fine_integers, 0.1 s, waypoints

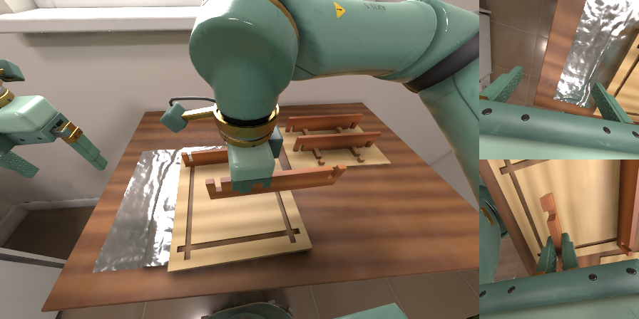R 393 -47 131, 0 -1 -100, 100 -5 0, 10. L 474 270 146, 0 0 -100, -4 -100 0, 110. Base. Head -10 50. Camera 245 -13 376, 63 -11 -77, -17 -99 0
39321,-4701,13083,22655,21656,-40,958,47387,26957,14627,31394,-552,9,11000,0,0,0,-1729,8731

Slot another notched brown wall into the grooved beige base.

33457,2414,12083,23226,21166,4,0,47337,26945,14668,31276,-501,-15,11000,-22,37,-3,-1704,8734
